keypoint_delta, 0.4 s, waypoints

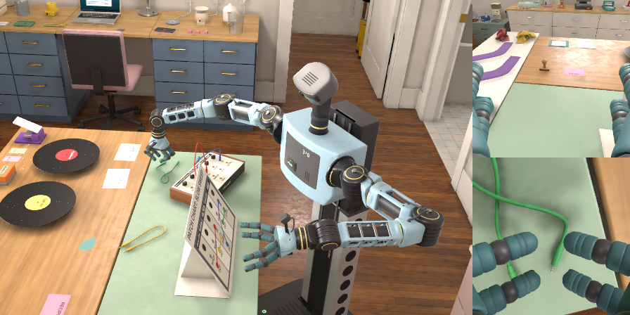R -314 1334 2019, 0 100 -1, -91 0 42, 18, tips 19 -17 109, 19 17 109, -19 17 109, -19 -17 109. L 52 983 1079, -99 15 -6, -6 0 100, 112, tips 19 66 131, 19 -66 131, -19 -66 131, -19 66 131. Base. Camera 1374, 1 54 84, 100 -2 0

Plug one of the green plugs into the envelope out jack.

R498514520497500487504500513t500499500i500501501m500500500r500500500 L500500500500500501500500501 B500500500
